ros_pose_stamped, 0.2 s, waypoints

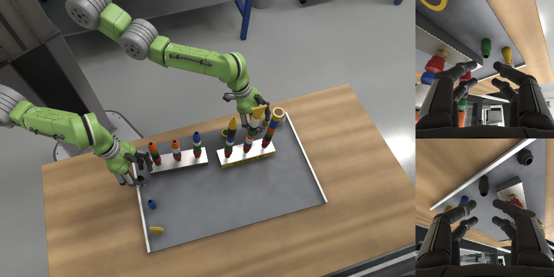R 547 21 104, 35 20 -91, -49 87 0, 29, tips 18 -22 147, 18 22 147, -18 22 146, -18 -22 147. L 671 435 92, 50 17 -85, -33 94 0, 28, tips 18 22 147, 18 -22 147, -18 -22 146, -18 22 147. Base. Camera 912 -56 992, -32 31 -89, 69 73 1
right_pose: {position: {x: 0.5466, y: 0.0211, z: 0.1043}, orientation: {x: -0.248, y: 0.946, z: 0.051, w: 0.200}}
right_gripper: {position: 0.0286}
right_thumb: {thumb_x: 0.0180, thumb_y: -0.0222, thumb_z: 0.1467}
right_index: {index_x: 0.0184, index_y: 0.0224, index_z: 0.1470}
right_middle: {middle_x: -0.0184, middle_y: 0.0217, middle_z: 0.1463}
right_ring: {ring_x: -0.0184, ring_y: -0.0217, ring_z: 0.1470}
left_pose: {position: {x: 0.6709, y: 0.4347, z: 0.0923}, orientation: {x: -0.160, y: 0.949, z: 0.043, w: 0.269}}
left_gripper: {position: 0.0283}
left_thumb: {thumb_x: 0.0180, thumb_y: 0.0225, thumb_z: 0.1466}
left_index: {index_x: 0.0184, index_y: -0.0218, index_z: 0.1467}
left_middle: {middle_x: -0.0184, middle_y: -0.0219, middle_z: 0.1463}
left_ring: {ring_x: -0.0184, ring_y: 0.0217, ring_z: 0.1467}
base: {forward: 0.0000, left: 0.0000, turn_left: 0.000}

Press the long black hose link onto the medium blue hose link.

right_pose: {position: {x: 0.5463, y: 0.0208, z: 0.1045}, orientation: {x: -0.248, y: 0.946, z: 0.052, w: 0.200}}
right_gripper: {position: 0.0289}
right_thumb: {thumb_x: 0.0180, thumb_y: -0.0228, thumb_z: 0.1465}
right_index: {index_x: 0.0184, index_y: 0.0225, index_z: 0.1470}
right_middle: {middle_x: -0.0184, middle_y: 0.0213, middle_z: 0.1462}
right_ring: {ring_x: -0.0184, ring_y: -0.0216, ring_z: 0.1470}
left_pose: {position: {x: 0.6742, y: 0.4379, z: 0.0911}, orientation: {x: -0.160, y: 0.948, z: 0.045, w: 0.272}}
left_gripper: {position: 0.0282}
left_thumb: {thumb_x: 0.0180, thumb_y: 0.0231, thumb_z: 0.1461}
left_index: {index_x: 0.0184, index_y: -0.0217, index_z: 0.1467}
left_middle: {middle_x: -0.0184, middle_y: -0.0214, middle_z: 0.1463}
left_ring: {ring_x: -0.0184, ring_y: 0.0213, ring_z: 0.1466}
base: {forward: 0.0001, left: 0.0000, turn_left: 0.000}
